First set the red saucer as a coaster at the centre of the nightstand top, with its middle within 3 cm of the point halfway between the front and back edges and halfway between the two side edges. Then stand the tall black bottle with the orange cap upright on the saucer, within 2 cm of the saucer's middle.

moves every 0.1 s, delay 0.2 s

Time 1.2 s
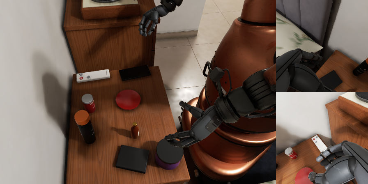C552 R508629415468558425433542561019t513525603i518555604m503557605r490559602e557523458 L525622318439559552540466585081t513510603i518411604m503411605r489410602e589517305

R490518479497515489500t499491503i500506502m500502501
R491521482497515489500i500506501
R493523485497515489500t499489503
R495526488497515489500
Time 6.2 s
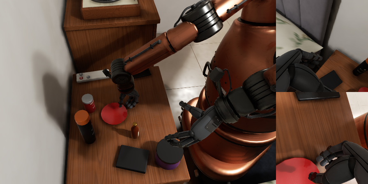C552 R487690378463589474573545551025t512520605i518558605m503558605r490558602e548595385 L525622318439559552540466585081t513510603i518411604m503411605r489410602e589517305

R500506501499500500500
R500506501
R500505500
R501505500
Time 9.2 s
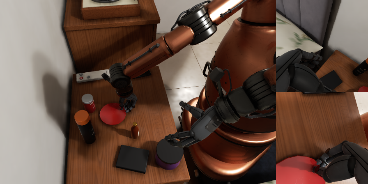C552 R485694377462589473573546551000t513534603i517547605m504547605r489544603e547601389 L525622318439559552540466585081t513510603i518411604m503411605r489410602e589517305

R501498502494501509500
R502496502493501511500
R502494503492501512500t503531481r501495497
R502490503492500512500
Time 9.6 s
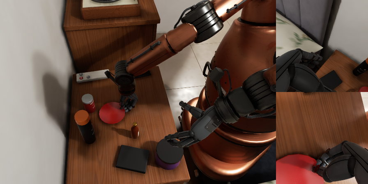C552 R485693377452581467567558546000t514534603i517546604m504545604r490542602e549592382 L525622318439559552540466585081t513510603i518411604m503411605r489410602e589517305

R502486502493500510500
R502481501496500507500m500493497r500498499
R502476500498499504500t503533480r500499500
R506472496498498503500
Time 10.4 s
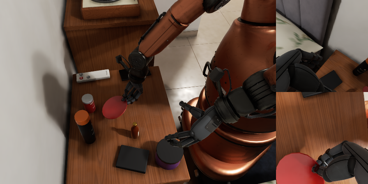C552 R490678375440566455553575539000t514534604i517545604m505543603r490540601e550566381 L525622318439559552540466585081t513510603i518411604m503411605r489410602e589517305

R503513498500500501500
R501507499
hold
Rt502533480i499480490
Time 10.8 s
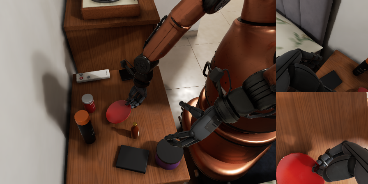C552 R492683373439565454551576539000t514534604i517545604m505543603r490540601e549569382 L525622318439559552540466585081t513510603i518411604m503411605r489410602e589517305

hold
R500501500
R500505500t502534479i498482491m499495498r500498499
R500510499
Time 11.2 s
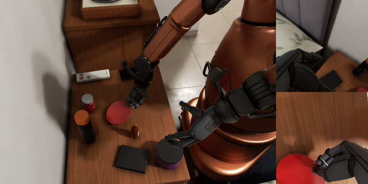C552 R492683373439565454551576539000t514533604i518544604m505543603r490540601e549569382 L525622318439559552540466585081t513510603i518411604m503411605r489410602e589517305

R500513498
R501515499
R500513499
R500511499
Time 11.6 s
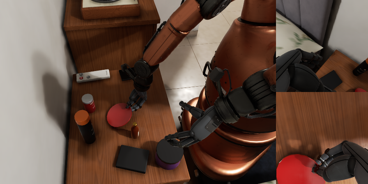C552 R492689373439565454551576539000t514533604i518544604m503543603r489540601e548574382 L525622317439559552540466585081t513510603i518411604m503411605r489410602e589517305

R500509500
R501507501
R500503500
hold
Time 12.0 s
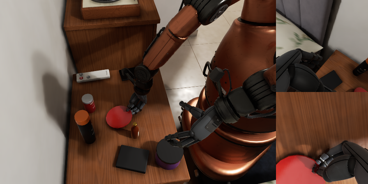C552 R492693373439565454551576539000t513534604i518545605m503544604r489542602e547578383 L525622318439559552540466585081t513510603i518411604m503411605r489410602e589517305

R500500500
hold
Rt500527486i498485493m500496498
R500499500t500510496i499495498m500498499r500499500
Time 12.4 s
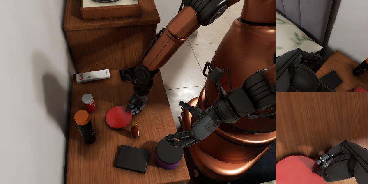C552 R492693373439565454551576539000t513534604i518545605m503544604r489542602e547578383 L525622318439559552540466585081t513510603i518411604m503411605r489410602e589517305

R500498500t500499500i500501500m500501500r500501500
R500497500t500497500i500503500m500503500r500503500
R501496500t500501500i500501500m500501500r500501500
R503497502t500499500i500502500m500502500r500502500
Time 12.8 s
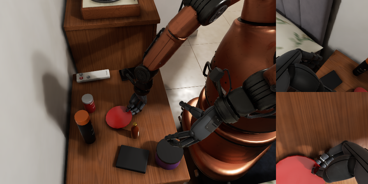C552 R492692373439565454551576539003t513531604i518547605m503546604r489543602e547578383 L525622318439559552540466585081t513510603i518411604m503411605r489410602e589517305

R506497505t500492500i500509500m500509500r500509500
R509496507t500490500i500510501m500510501r500514500
R510492508i499509500m500508501
R510487508i499503500m500504501
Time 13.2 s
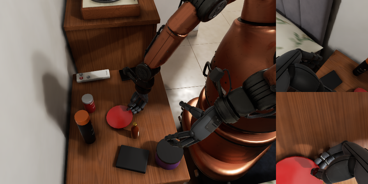C552 R494691374439565454551576539016t513525604i518554605m503553604r489552602e546574385 L525622318439559552540466585081t513510603i518411604m503411605r489410602e589517305

R508483506t499499500
R505488503
hold
hold
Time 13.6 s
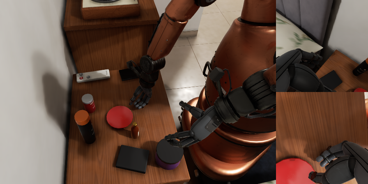C552 R498685377439564454551576539024t513521604i518557605m503557605r489558602e544566389 L525622318439559552540466585081t513510603i518411604m503411605r489410602e589517305

hold
R501489505501500500500 L491504503499500501500t500497501i500503501m500504500r500504500
R501477509502500501500e506478498 L481510506497500502500t500491502i500505501m500503500
R501467514503501502500 L471516510496500503500t500497501i500503501m500503500
R503461520505501502500 L464519512495500504500t500487503i500507502m500505501
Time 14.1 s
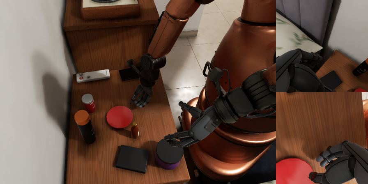C552 R498682378439565455551576540023t512521604i517557605m503557605r489558602e545562389 L523624318438559552540467585081t513509604i518413605m503412605r489412602e585519305

R505460528505501503500 L459521513494500505500t500502499i500499500m500501500
R506463535505501503500e503461523 L457523514494499505500t500503499
R507471541506501502500e508471512 L457523515494499505500
R508477541506501502500e513481496 L457523514493499505500
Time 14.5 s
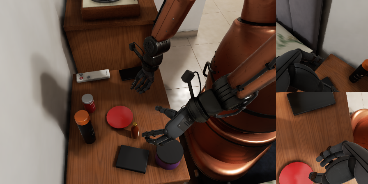C552 R500666388436565460549575544023t512521604i517557605m503557605r489558602e547545395 L506632323435559547542476588073t513502606i518417606m503416606r489414602e567531310

R507483537505501503500e513491488 L457523513493499506500
R505487532504500503500e510497487 L457523514493500505500
R504492526e506500492 L460523513494500505500
R503494520502501501500e503500496 L463521512495500505500
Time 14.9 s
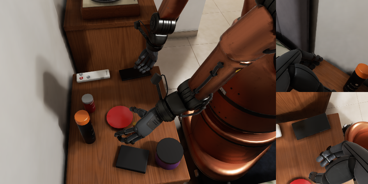C552 R503657405433566465546574549023t512521604i517557605m503557605r489558602e553540392 L487643329430558541542488590079t512506604i518414605m503415605r489414602e554546320

R502497511e501500498 L469518510495499504500
Re500500499 L476514508496499503500
L483513506
L489511505499500501500
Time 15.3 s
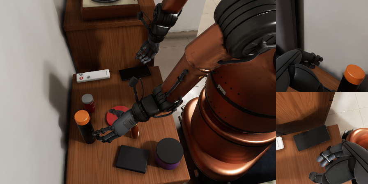C552 R504655412432566467546573551023t512521604i517557605m503557605r489558602e553540390 L472651334426557536543498590080t512506604i518414605m503415605r489414602e547559327

L494505503
R500499500
hold
hold
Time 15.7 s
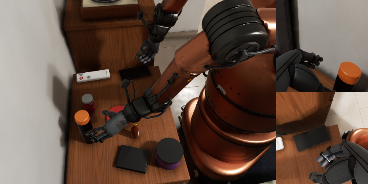C552 R504655412432566467546573551023t512521604i517557605m503557605r489558602e553539390 L467655335425556535542500591080t512506604i518414605m503415605r489414602e546563329

L495506503t500499500i500502500m500502500r500502500
L489513506t500494501i500501500
L484518509t500499500i500501500
L482519510t500495501i500501500m500501500r500504500
